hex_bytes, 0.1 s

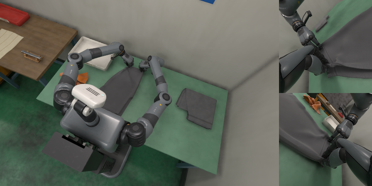R 110 1116 766, -2 99 10, -93 -6 37, 0, tips 16 36 125, 24 52 125, 6 52 127, -13 48 121. L -10 1117 813, 9 99 6, -93 6 37, 0, tips 16 -39 124, 24 -52 125, 6 -51 125, -13 -47 121. Base. Camera 1162, 7 90 44, 100 -8 0

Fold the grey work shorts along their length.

800800800800800800FFF800800800800800800800800800800800800800800800800800800FFF7FB810808800800800800800800800800800800800800
